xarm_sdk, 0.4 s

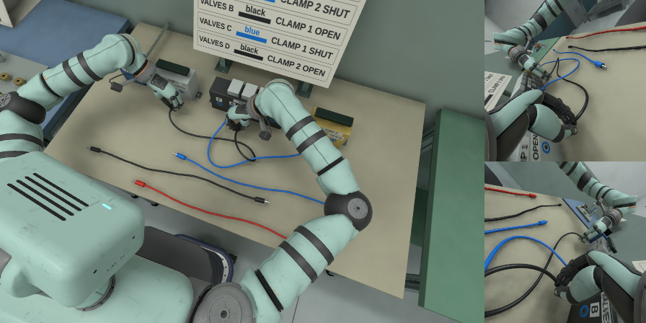R 566 -84 44, 0 0 -100, 2 100 0, 8, tips 11 29 104, 19 50 105, 5 50 105. L 571 136 44, 0 0 -100, 2 100 0, 8, tips 12 -28 105, 20 -49 105, 7 -49 105. Base. Camera 228 -218 687, 35 12 -93, 33 -94 0
right.set_servo_cartesian([566.3, -84.4, 44.4, 179.8, 0.0, 178.9])
right.set_gripper_position(85)
right.move_thumb(10.7, 29.1, 104.0)
right.move_index(19.2, 49.7, 105.0)
right.move_middle(4.9, 49.9, 105.2)
left.set_servo_cartesian([571.3, 136.2, 43.8, -180.0, 0.0, 179.1])
left.set_gripper_position(85)
left.move_thumb(12.3, -28.2, 104.6)
left.move_index(20.2, -48.6, 105.1)
left.move_middle(6.6, -49.1, 104.7)
base.move(0.0, 0.0, 0.0)

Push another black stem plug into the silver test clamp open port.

right.set_servo_cartesian([566.3, -85.7, 44.4, 179.9, 0.0, 178.8])
right.set_gripper_position(0)
right.move_thumb(14.1, 51.5, 94.8)
right.move_index(17.9, 39.8, 101.0)
right.move_middle(4.5, 38.3, 99.6)
left.set_servo_cartesian([570.7, 135.1, 44.2, -180.0, 0.0, 179.0])
left.set_gripper_position(0)
left.move_thumb(15.2, -52.2, 94.5)
left.move_index(17.7, -38.5, 101.0)
left.move_middle(4.8, -37.5, 99.0)
base.move(0.2, 0.0, 0.0)
